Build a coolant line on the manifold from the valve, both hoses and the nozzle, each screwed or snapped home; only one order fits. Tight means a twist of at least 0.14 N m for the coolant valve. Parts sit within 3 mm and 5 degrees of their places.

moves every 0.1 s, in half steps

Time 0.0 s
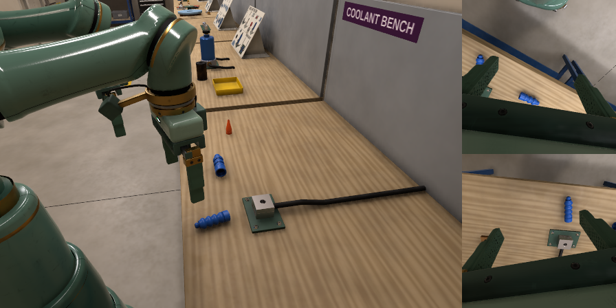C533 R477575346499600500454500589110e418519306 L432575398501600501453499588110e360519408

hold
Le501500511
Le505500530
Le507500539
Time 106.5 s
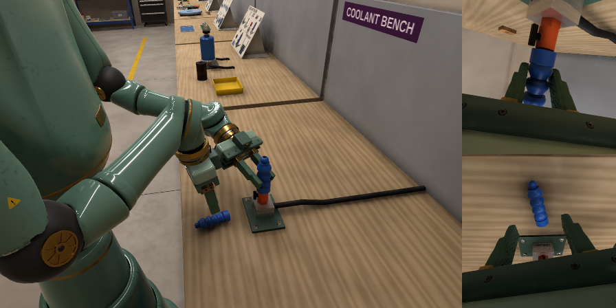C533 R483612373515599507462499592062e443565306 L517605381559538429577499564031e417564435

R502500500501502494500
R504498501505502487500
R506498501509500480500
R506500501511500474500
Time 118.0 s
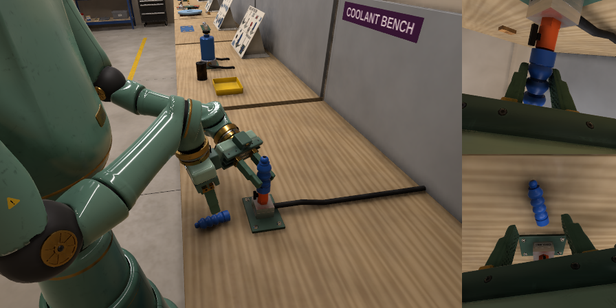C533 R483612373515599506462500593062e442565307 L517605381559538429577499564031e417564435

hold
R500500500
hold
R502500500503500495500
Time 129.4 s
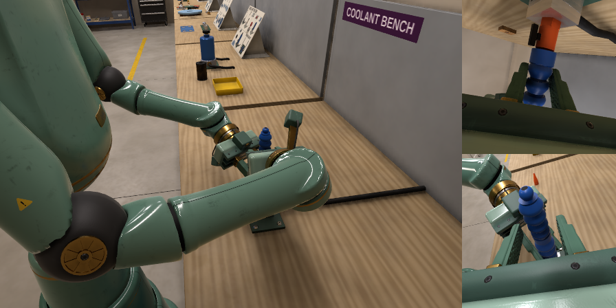C533 R514586384484535592599503516049e459559302 L517605381559538429577499564031e417564435

R507494458500500500516
R510510447498500500500
R509534449496500499500
R505562466494500499500 L498506500
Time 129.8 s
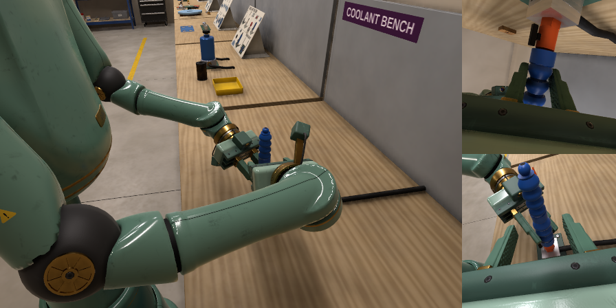C533 R516589374484537592599502516065e459558296 L517605381559538429577499564031e417564435

R502578486494500499500 L496506501502500500524
R501572494494500499500
R501552496495500497500
R499528498
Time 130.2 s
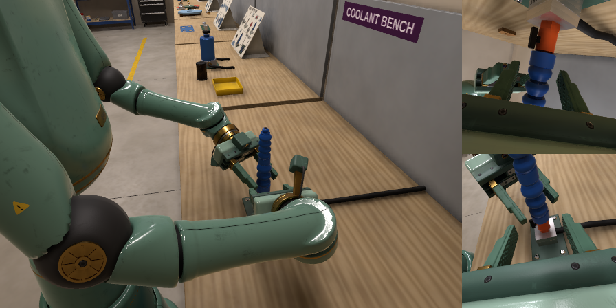C533 R516604372485540590599502516065e461558300 L516606381559539430577499564055e416564435

hold
hold
L497500503
L483494518
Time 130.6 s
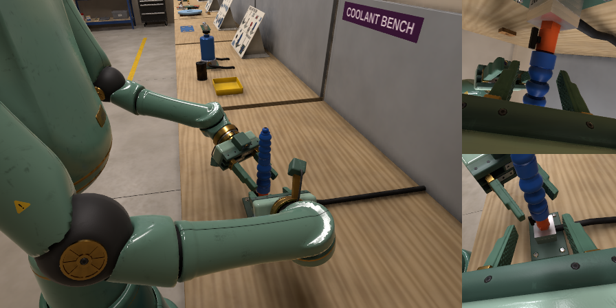C533 R516605372485541590599501516065e461558301 L516606381559539430577499564055e416564436

L465490539500500502504
L458490566505500505500
L461494587512502509497
L472502602521502516500
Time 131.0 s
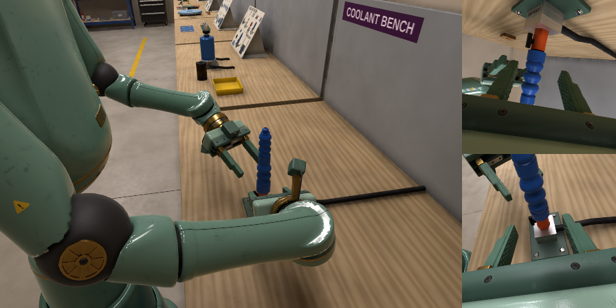C533 R516604372485541590599501516065e461558301 L508604395558545432577499564058e408563447

L479510608525500523500
L484512611528500526500e506468566
L483510613531502524500e510466558
L481510615531502524500
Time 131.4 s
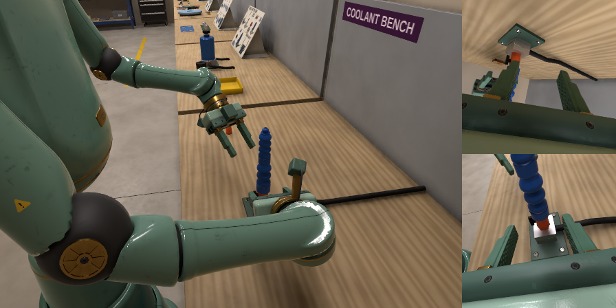C533 R516605372485541590599501516065e461558301 L504606418548567443577499564056e408556462

L480510617530500526500
L484508618530500526500
L484508618531500524500
L483508615531500524500
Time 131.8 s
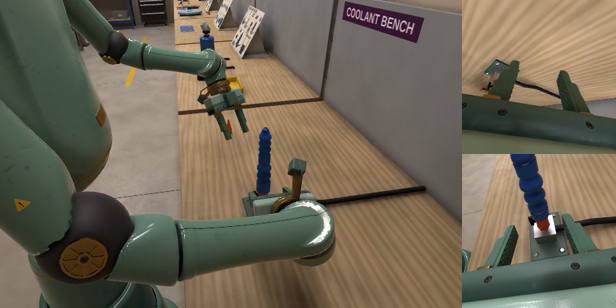C533 R516605372485541590599501516065e461558301 L500609444534585460577499563056e412548473

L481506613528500526500
L479504612530500526500
L479502612531500524500
L482504611529500524500
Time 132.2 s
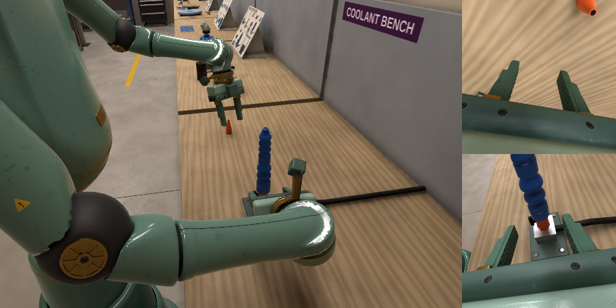C533 R516605372485541590599501516065e461558301 L496610468517597481578499563056e417541478

L483504607529500524500
L486504587524500519500
L489502561517500515500
L494500531510500509500
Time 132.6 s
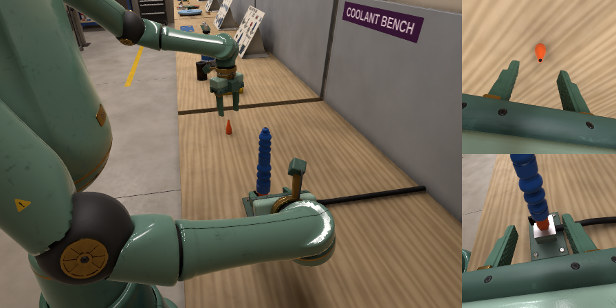C533 R516605372485541590599501516065e461558301 L493611488502600497578500563056e423537479

hold
L500500500
hold
L498502500
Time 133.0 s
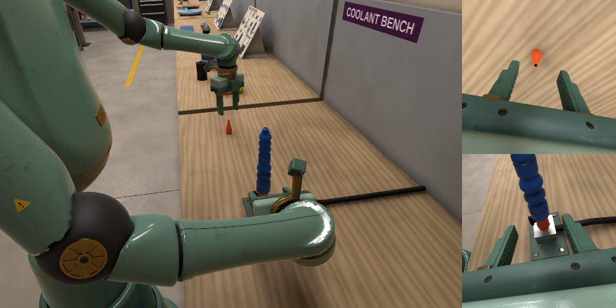C533 R516605372485541590599501516065e461558301 L493611489501600499578500563056e424537479

L499518496
L498536493
L498548491500500498500
L500554494
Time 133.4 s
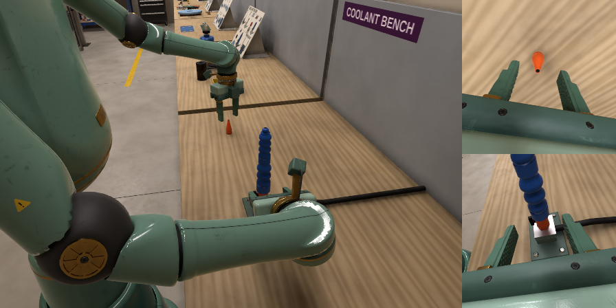C533 R516605372485541590599501516065e461558301 L493616488501600499578500563056e426539476

L501552496
L500546500
L500534502
L500522500
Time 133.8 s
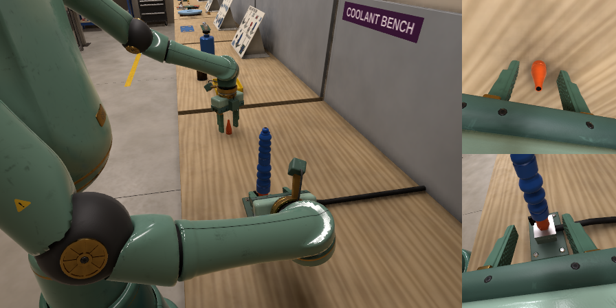C533 R516605372485541590599501516065e461558301 L493628488502600499578499563056e430542471

L500510500
hold
hold
L498500500500500500460
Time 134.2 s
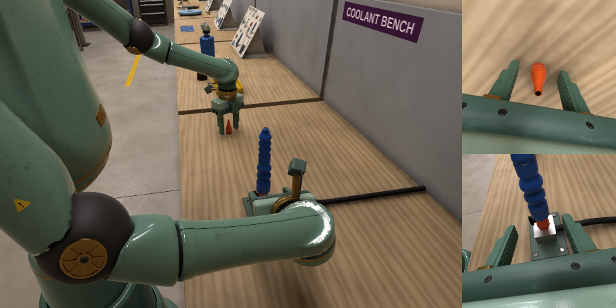C533 R516605372485541590599501516065e461558301 L493629488502600499578499563056e431542470

L498500500500500500460
L498500500500500500461
hold
R500500502 L500494500
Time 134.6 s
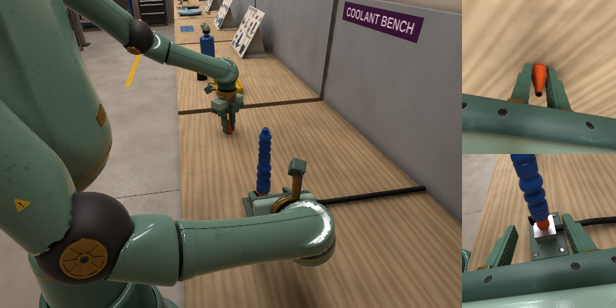C533 R516605372485541590599501516065e461558301 L493630487502600499578499563021e431542470

R497504518 L502474499
R494506538 L501452494
R492508547 L504440476
R492510547500500500487 L510434453
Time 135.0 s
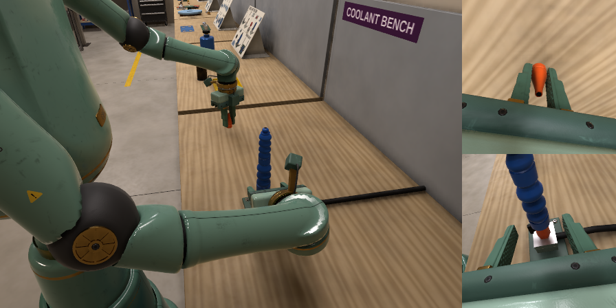C533 R515606379485541590599501516065e462557305 L494621485502600499578498563021e426541474

R494510538 L513438431
R495508526500500500482 L516444415
R497506514 L519446410
R499504504498502500460 L519446410
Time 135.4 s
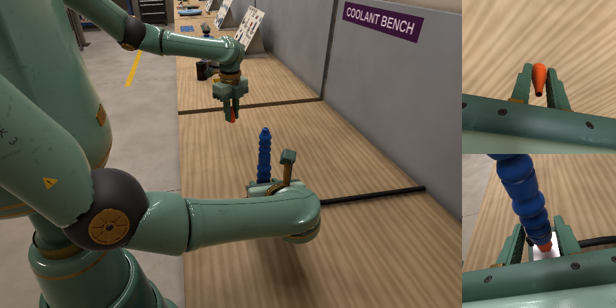C533 R514608385484541590599501516043e463557310 L497608469502600500578498563021e425540475

R500504502500502500460 L519448410
R500506500500500500490 L521448410
R500508502500500500490 L519448408
R500510502498500500490 L519448410
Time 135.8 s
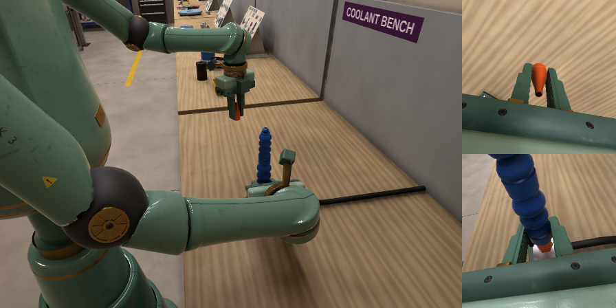C533 R514608385485541590599501516031e463557311 L501597449502600499578498563021e431540471

L521448410
L525450411
L524448413
L522448415e552486460
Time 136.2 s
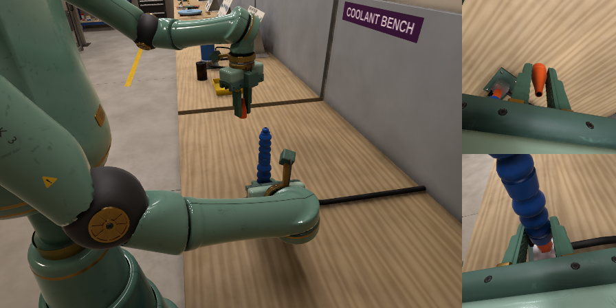C533 R514608385485541590599501516031e463557311 L505585430502600499578499563021e442537465

L521448417e551484455
L522450415
L520450414
L518450414
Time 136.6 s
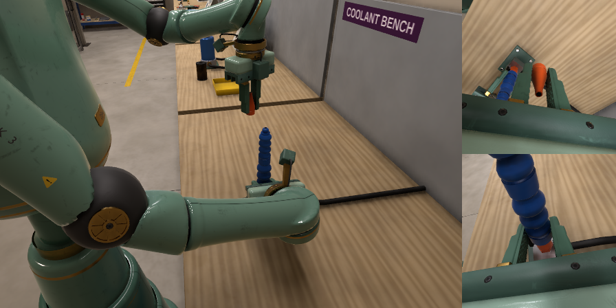C533 R514608385485541590599501516031e463557311 L509575413502600499578499563021e453533455

L518446412
L520446412
L521448417e543462437
L518456422e535468437
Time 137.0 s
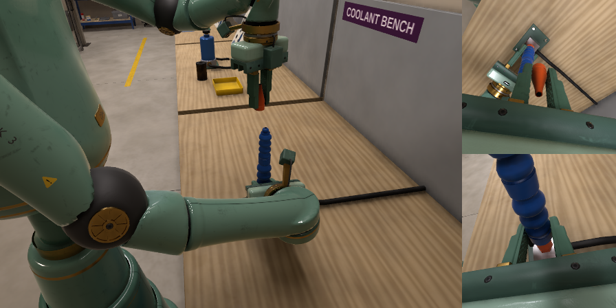C533 R514608385485541590599501516031e463557311 L513562392502600500578499563021e463524442

L512480443e519484451
L508502467
L506508485
hold
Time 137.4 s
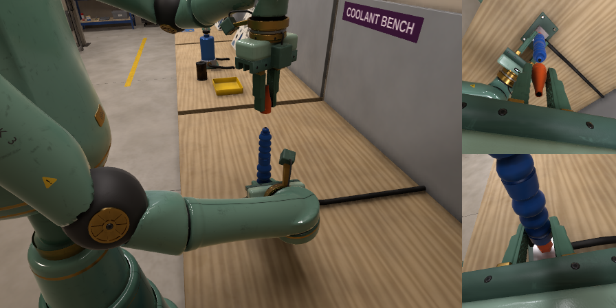C533 R514608385485541590599501516031e463557311 L515560383502600499578499563021e466522434

hold
hold
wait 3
L503502503
hold
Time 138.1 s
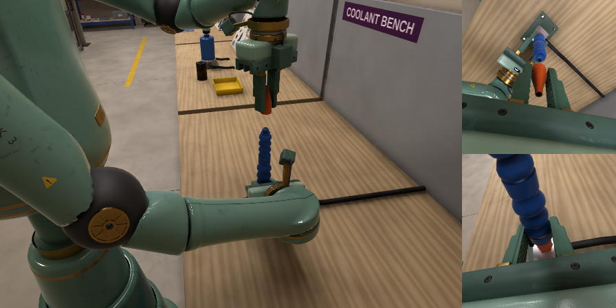C533 R514608385485541590599501516031e463557311 L515561383502600499578499563021e466522434

hold
hold
R500508500 L501520502
R498506500 L501542502
L501544502499500498500
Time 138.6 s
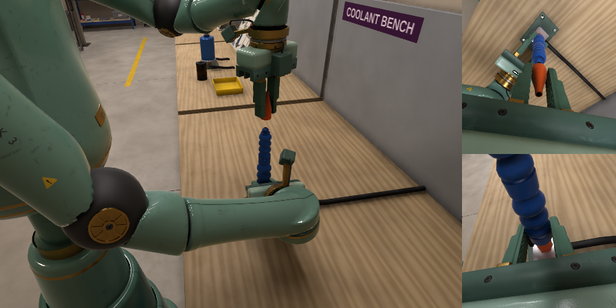C533 R514608385485541590599501516031e462557310 L515564383502600499578499563021e465525434

L500536500
L500528500
L500522500
L501518502
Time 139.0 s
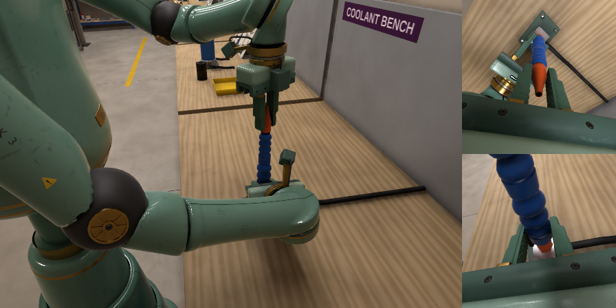C533 R514608385485541590599501516031e463557310 L515571383503600498578499563021e463528433

R498506500498500500500 L501520504
L499518504
hold
hold
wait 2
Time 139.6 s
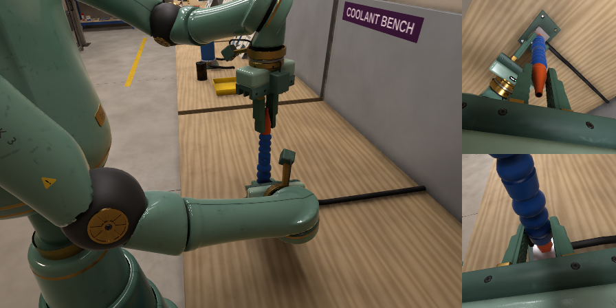C533 R514608385485541590599501516031e463557310 L515572383503600498578499563021e462529433

L502510500
L502508500500500500524
hold
hold
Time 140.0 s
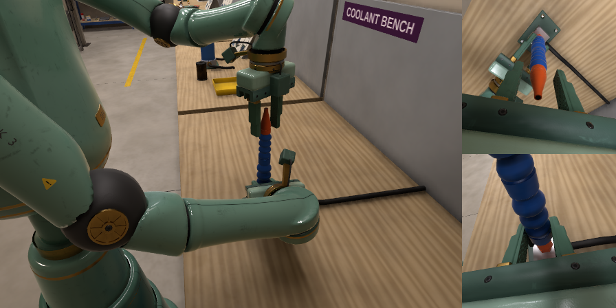C533 R514608385485541590599501516031e462557310 L515573383503600498578499563045e462529433

hold
L500494500
L500476500
L500456502
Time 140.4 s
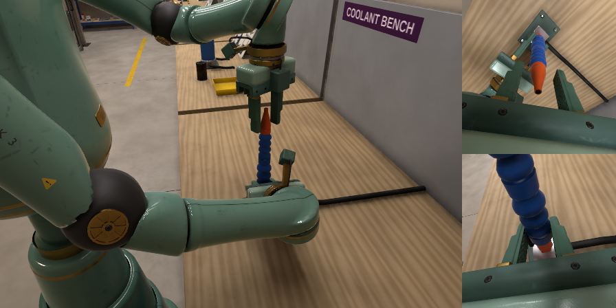C533 R514608385485541590599501516031e462557310 L515571383503600498578499563045e463528433

L500438502
R498506500498500501523 L502428507e520460511
L504428532e516460527
R500502502500500500500 L505436559
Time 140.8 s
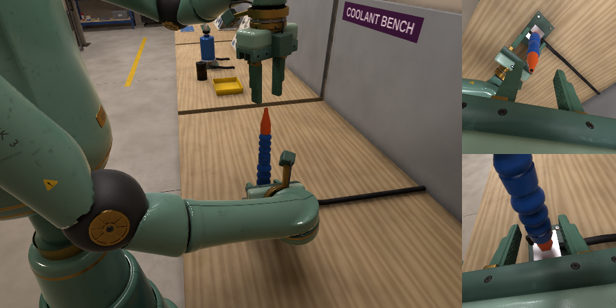C533 R514609385485541590599502516054e462557310 L516557386504600498578498563045e466521438

L506452582
L507468595
L506488597e481496559
R500498494 L507504595e475510549
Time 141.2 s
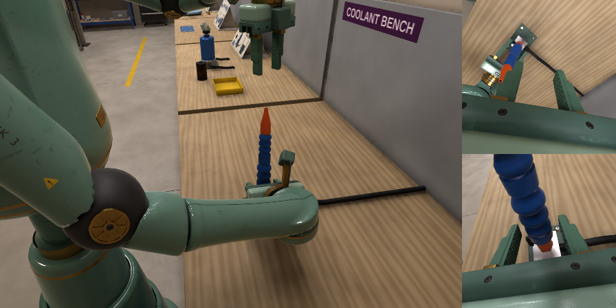C533 R514609385485541590599502516054e462557310 L518550408503600498578499563045e464516451

R503494474 L508522591e473520541
R507488450 L508534581e474526528
R500488426 L505534561e479526519
R489486413 L502526542e485520511
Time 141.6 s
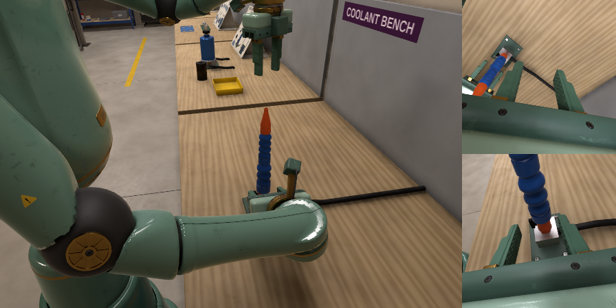C533 R514607373485542590599502516054e460558303 L519556424503600498578499563045e458521458

R470494408e457514435 L499516520
R459498409
R463500427
R473498446 L500498500
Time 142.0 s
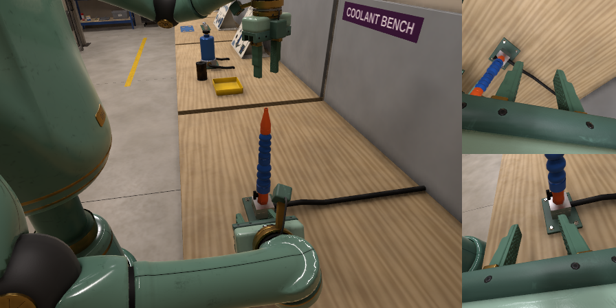C533 R507606355485542590599501516054e451560289 L519557425503600498578499563045e457523459

R487498472
hold
hold
R498500501
hold
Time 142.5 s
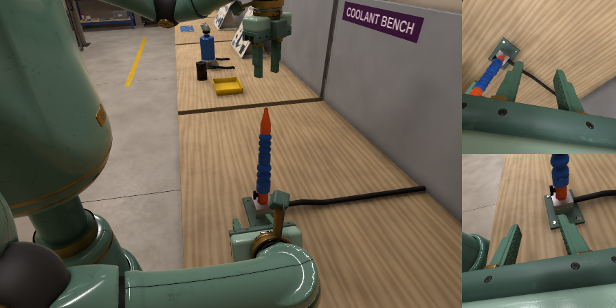C533 R506606353485541590599502516054e449560286 L519557425503600498578499563045e457523459

hold
R498500500 L499498498
L497498497
R498500500
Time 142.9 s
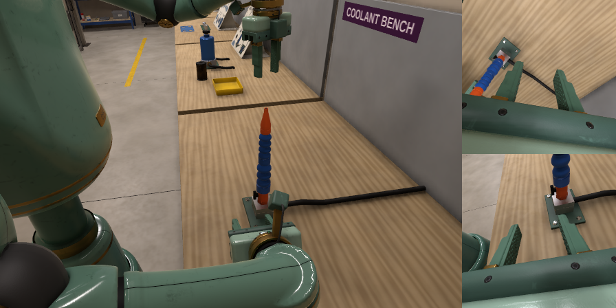C533 R506606353485541590599502516054e449560286 L519557425503600498578499563045e457523459

hold
hold
hold
hold
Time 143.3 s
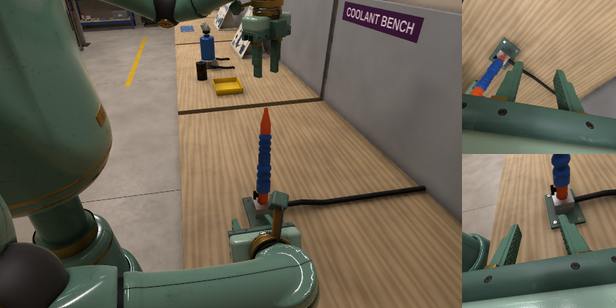C533 R505606353485541590599502516054e449560286 L519557425503600498578499563045e457523459

hold
hold
hold
hold
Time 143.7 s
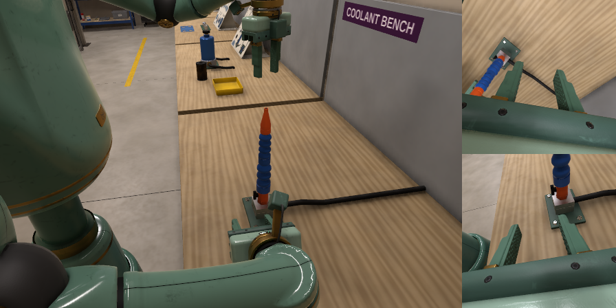C533 R505606353485541590599502516054e449560286 L519557425503600498578499563045e457523459

done
